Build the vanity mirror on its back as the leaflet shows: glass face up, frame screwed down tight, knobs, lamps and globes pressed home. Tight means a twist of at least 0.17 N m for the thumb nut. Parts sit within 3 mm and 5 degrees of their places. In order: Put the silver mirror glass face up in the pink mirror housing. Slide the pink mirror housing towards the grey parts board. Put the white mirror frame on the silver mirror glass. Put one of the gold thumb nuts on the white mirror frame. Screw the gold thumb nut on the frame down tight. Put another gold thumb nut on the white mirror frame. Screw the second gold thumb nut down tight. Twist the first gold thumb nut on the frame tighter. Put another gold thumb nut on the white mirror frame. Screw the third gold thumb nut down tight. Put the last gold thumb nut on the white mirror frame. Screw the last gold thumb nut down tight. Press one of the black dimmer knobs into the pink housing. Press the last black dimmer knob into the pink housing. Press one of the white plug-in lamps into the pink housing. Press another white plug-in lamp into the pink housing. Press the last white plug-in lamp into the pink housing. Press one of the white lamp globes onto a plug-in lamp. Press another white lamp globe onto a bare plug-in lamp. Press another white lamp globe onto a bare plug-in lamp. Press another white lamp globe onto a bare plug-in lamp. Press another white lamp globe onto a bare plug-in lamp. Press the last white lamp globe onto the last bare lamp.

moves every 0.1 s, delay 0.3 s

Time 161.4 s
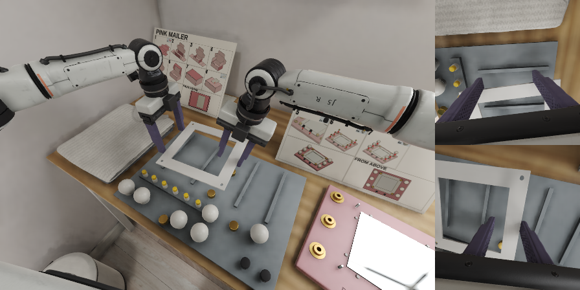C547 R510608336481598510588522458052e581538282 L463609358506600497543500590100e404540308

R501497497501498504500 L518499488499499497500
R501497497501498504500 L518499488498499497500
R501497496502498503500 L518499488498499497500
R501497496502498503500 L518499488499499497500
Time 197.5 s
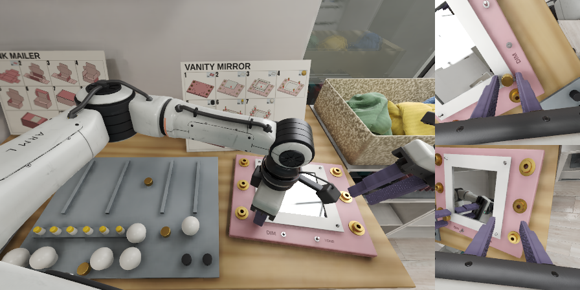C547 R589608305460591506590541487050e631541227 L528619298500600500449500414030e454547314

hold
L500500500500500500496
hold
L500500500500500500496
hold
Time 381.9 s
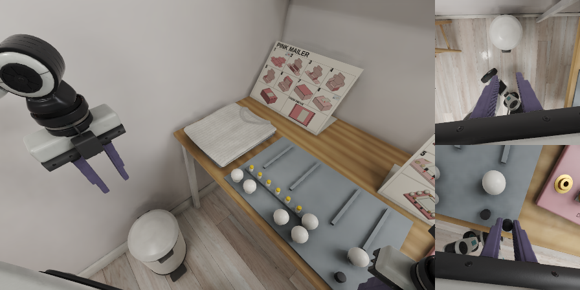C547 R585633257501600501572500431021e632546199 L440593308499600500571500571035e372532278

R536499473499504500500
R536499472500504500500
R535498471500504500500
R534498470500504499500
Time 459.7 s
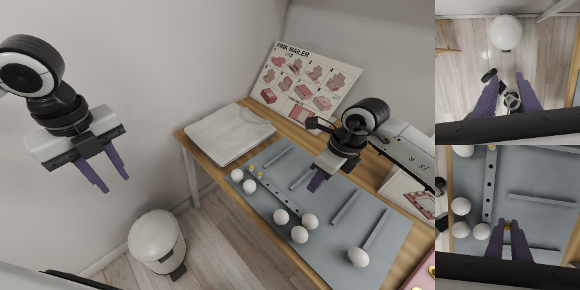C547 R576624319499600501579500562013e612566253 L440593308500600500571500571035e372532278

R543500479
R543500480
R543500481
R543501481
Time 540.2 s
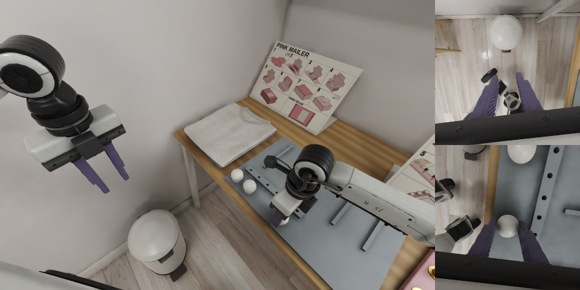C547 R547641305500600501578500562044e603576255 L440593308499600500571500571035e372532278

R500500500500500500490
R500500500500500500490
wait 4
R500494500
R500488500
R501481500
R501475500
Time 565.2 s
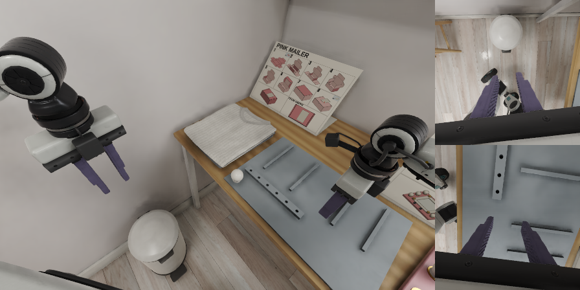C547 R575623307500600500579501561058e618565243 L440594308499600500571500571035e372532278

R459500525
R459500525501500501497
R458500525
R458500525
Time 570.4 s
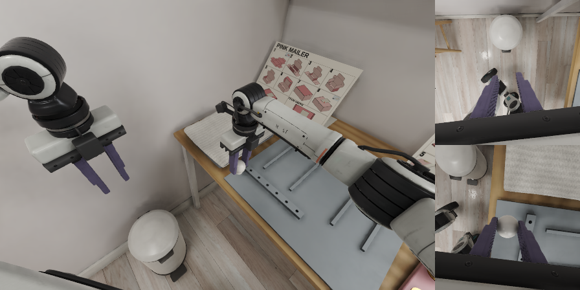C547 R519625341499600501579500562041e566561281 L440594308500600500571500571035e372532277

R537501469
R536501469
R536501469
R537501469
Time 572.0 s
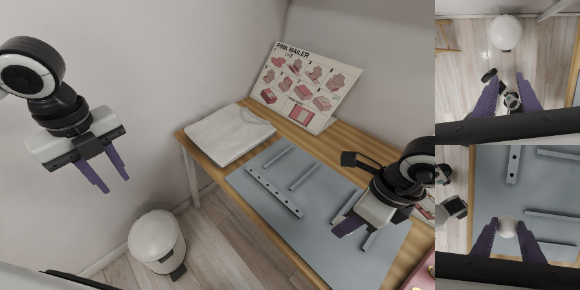C547 R580622290499600501579500562041e625562232 L440593308500600500571500571035e372532277

R536500470
R536500469
R536500469
R536500471
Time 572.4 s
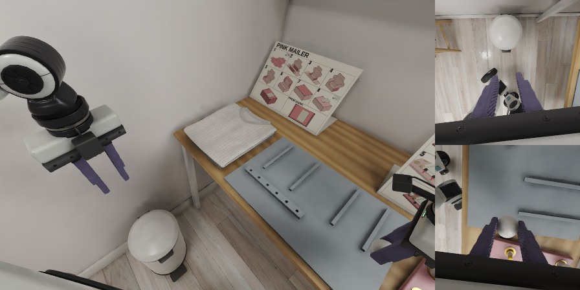C547 R596622276499600501579500562041e631552212 L440593308500600500571500571035e372532278

R534503474
R528506477
R516508487
R505509496
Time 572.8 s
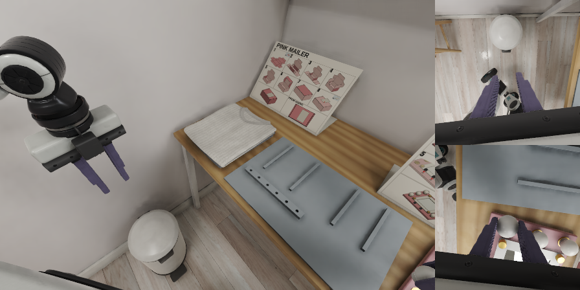C547 R612622262499600500579500562041e632537194 L440593308500600500571500571035e372532278

R501506500
hold
hold
R499500500
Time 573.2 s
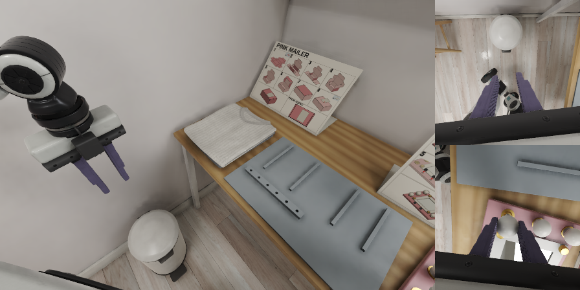C547 R618626257499600500579501562041e630531188 L440593308499600500571500571035e372532277

R499501500
R500503500
R500505500
R500508501
R500511501
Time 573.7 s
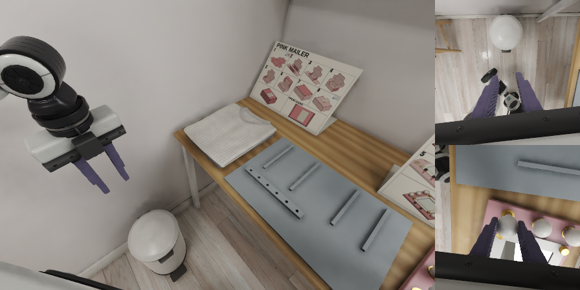C547 R618627257499600500579500562041e630531188 L440593308499600500571500571035e372532278

R500512501
R500511501
R500510500
R500508500
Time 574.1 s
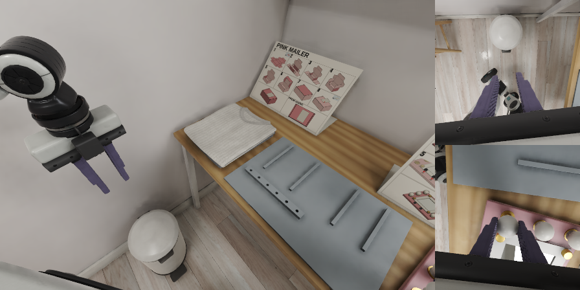C547 R618631258499600500579501562041e631533190 L440593308499600500571500571035e372532278

R500506500
R500505500
R500503500
R500502500
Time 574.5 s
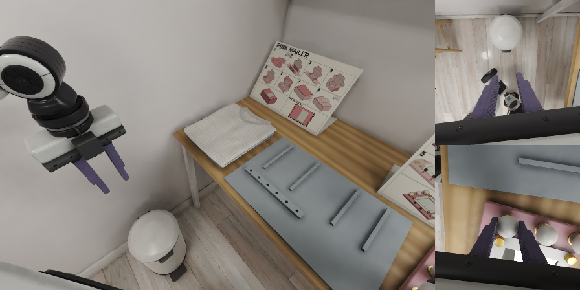C547 R618634258499600500579501562041e631534191 L440593308499600500571500571035e372532278

hold
R500501501
hold
hold
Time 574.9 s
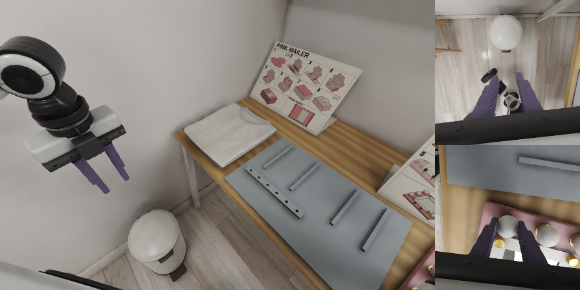C547 R618636258499600500579501562041e631535191 L440593308500600500571500571035e372532278

R500501501
R500502501
R500504501
R500505501
R500505501
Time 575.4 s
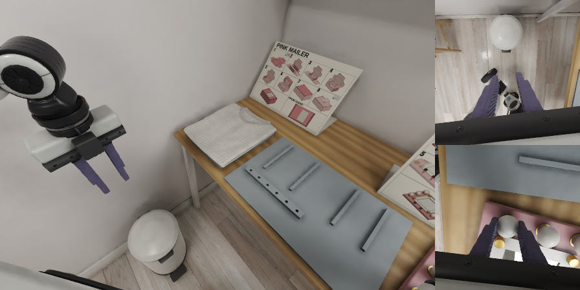C547 R618636258499600500579501562041e631535192 L440593308499600500571500571035e372532278

R500506501
R500507501
R500508501
hold
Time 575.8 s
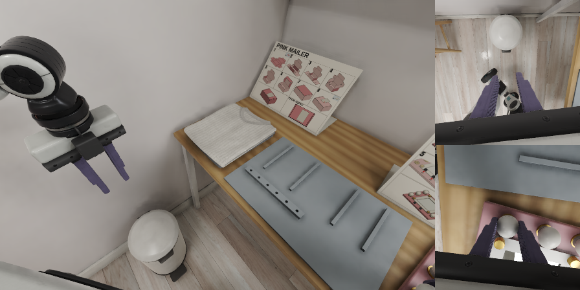C547 R618637258499600500579501562041e631536192 L440593308500600500571500571035e372532278

hold
R500507501
R500505501
R500504501
R500502501
hold
R500501501
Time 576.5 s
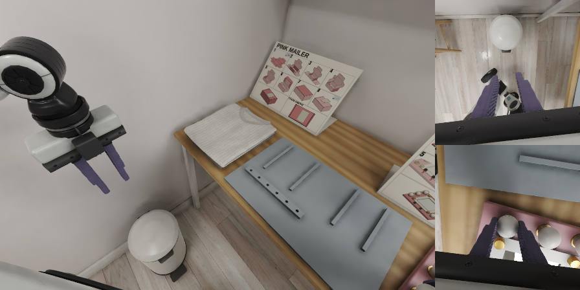C547 R618637258499600500579501562041e632536192 L440593308500600500571500571035e372532278

hold
R500500501
hold
hold
hold
R500499501
hold
hold
R500499501501500500515
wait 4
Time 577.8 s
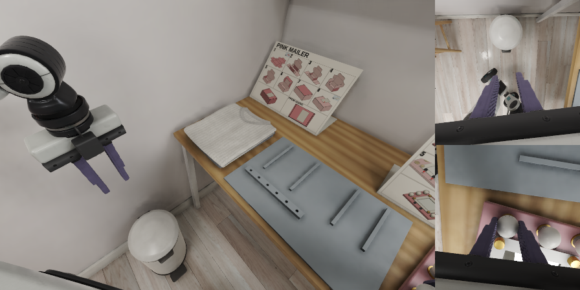C547 R618637258499600500579501562041e631535192 L440593308499600500571500571035e372532278

hold
R500498499
R500492499
R500485500
R500478500
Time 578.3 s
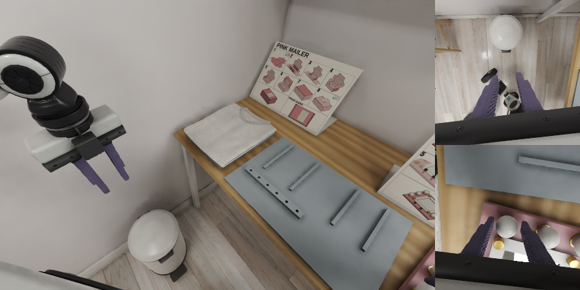C547 R618637258499600501579500562056e631535192 L440593308499600500571500571035e372532278

R500475499
R501474500
R505472499499500500509
R509469498
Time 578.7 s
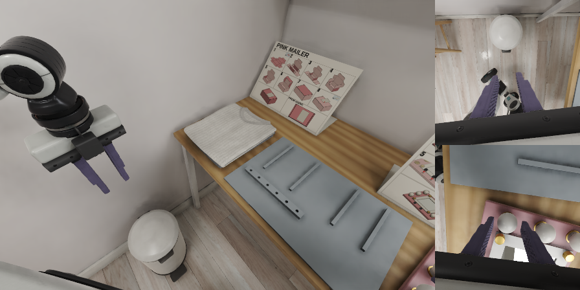C547 R618629258499600501579500562056e630531189 L440593308499600500571500571035e372532278

R514467496500501500527
R519466495500502500500e494490486
R521466494500503500518
R522466494
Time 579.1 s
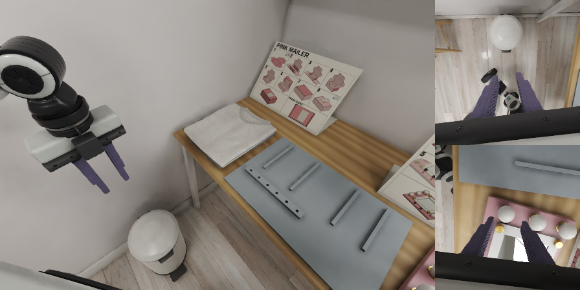C547 R621616257499600500579500561074e628526184 L440593308499600500571500571035e372532278

R523466493499502500518
R522466493499502500500
R519470495500502500509
R515477496
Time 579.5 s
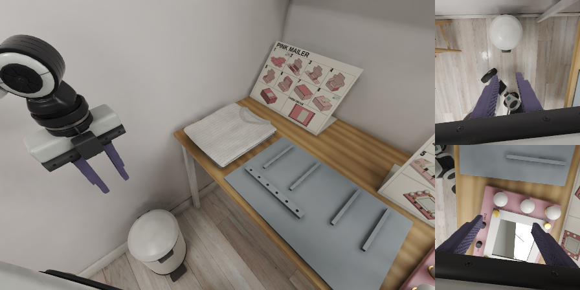C547 R629602255500600501581500559101e626522180 L440593308500600500571500571035e372532278

R510486497
hold
R501499500
hold
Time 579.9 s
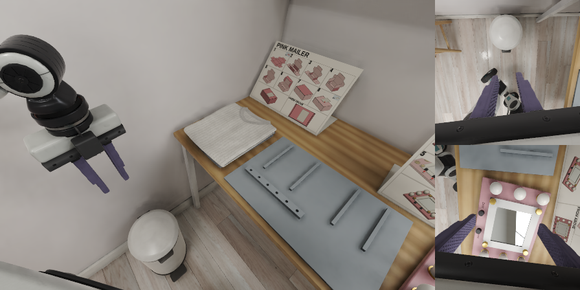C547 R638588252499600501582500557128e625520177 L440593308500600500571500571035e372532278

R500500500500501500500
hold
hold
hold
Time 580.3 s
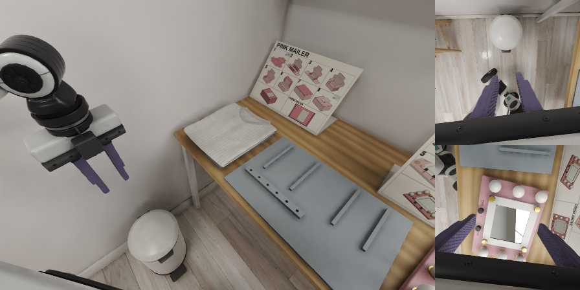C547 R638587252499600501582500557128e625520177 L440593308499600500571500571035e372532278

hold
hold
hold
hold
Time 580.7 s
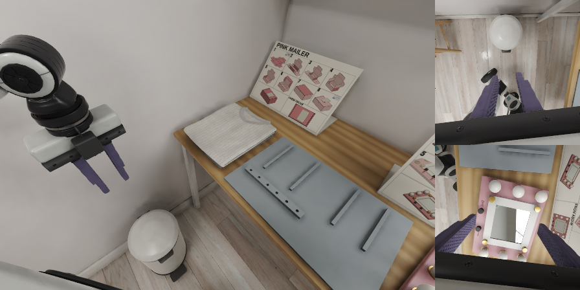C547 R638587252499600501583500556128e625520177 L440593308499600500571500571035e372532278

hold
hold
hold
hold
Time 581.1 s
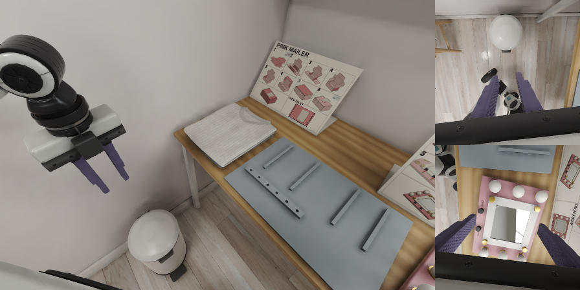C547 R638587252499600501583500556128e625520177 L440593308499600500571500571035e372532278

done
